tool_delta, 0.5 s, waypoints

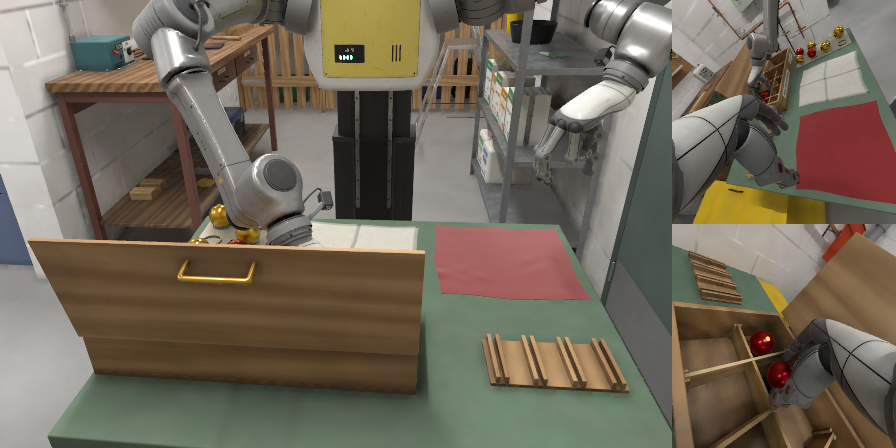R -15 486 577, 7 99 -9, 55 -12 -83, 32, tips 13 17 134, 16 84 135, 7 47 80, -11 43 71. L 369 338 805, 0 100 0, 93 1 36, 68, tips 12 -9 134, 26 -93 136, 7 -93 135, -11 -44 71. Base. Camera 539, -1 47 88, 100 3 0

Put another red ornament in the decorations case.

R502479429501500500498t500501500i500499500m500500500r500500501 L500500500500500500501t500500500i500500500m500500500r500500500 B500500500
